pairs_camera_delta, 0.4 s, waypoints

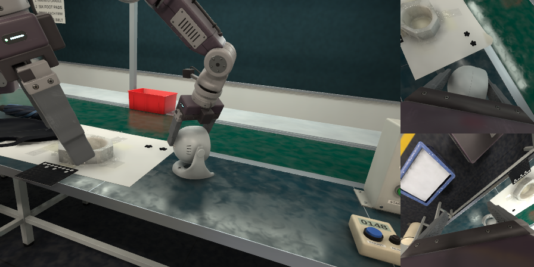R -179 -1 326, 14 79 60, -67 -38 64, 110. L -39 15 723, -32 70 64, 85 -9 53, 91. Camera 335, 9 -95 -30

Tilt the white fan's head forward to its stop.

R: position x=+0 y=+0 z=+1 | L: position x=-7 y=+4 z=-11 rotation rx=-0.2 ry=+2.9 rz=+0.8 grip=-10
